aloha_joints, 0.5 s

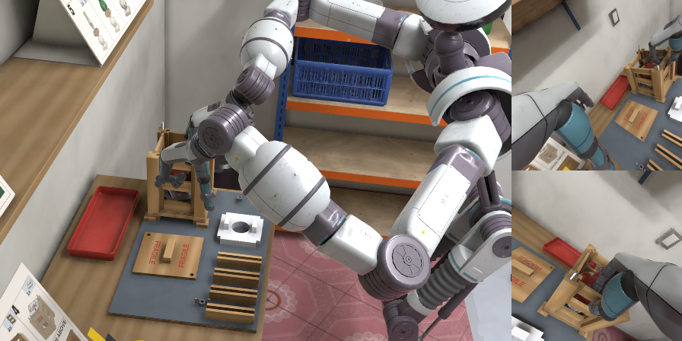R joints 121 27 -106 109 53 -78 93, 731 17 219, 4 -5 -100, 100 -7 4, 19, tips 21 38 153, 30 77 155, 6 78 155. L joints 77 58 -30 98 76 -83 -3, 749 393 342, 0 0 -100, -87 50 0, 86, tips 21 14 152, 22 -130 153, 8 -54 93. Torso joints 480. Base. Camera 603 1638 1259, -1 -83 -56, -100 -4 7
[1.342, 1.010, -0.515, 1.712, 1.327, -1.450, -0.060, 0.72, 0.021, 0.014, 0.152, 0.022, -0.130, 0.153, 0.008, -0.054, 0.093, 2.113, 0.480, -1.847, 1.904, 0.917, -1.364, 1.617, 0.16, 0.021, 0.038, 0.153, 0.030, 0.077, 0.155, 0.006, 0.078, 0.155, 0.480, 0.000, 0.000, 0.000]

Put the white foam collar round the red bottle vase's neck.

[1.260, 0.970, -0.534, 1.771, 1.407, -1.400, -0.241, 0.48, 0.022, -0.008, 0.154, 0.022, -0.112, 0.155, 0.008, -0.054, 0.093, 2.212, 0.532, -1.793, 1.959, 1.043, -1.416, 1.587, 0.16, 0.021, 0.038, 0.153, 0.030, 0.077, 0.155, 0.006, 0.078, 0.155, 0.480, 0.000, 0.000, 0.000]
